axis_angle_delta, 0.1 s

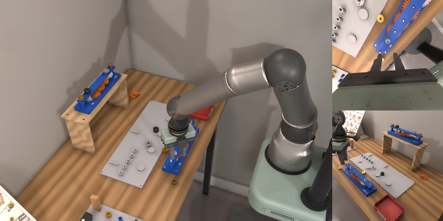R 408 164 88, 0 0 -100, -74 -68 0, 32. Camera 122 903 1025, 30 -67 -67, -92 -39 -2

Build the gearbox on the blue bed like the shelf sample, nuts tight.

position: -0.7 4.4 -2.1; rotation: -0.01 0.02 1.00 12.9
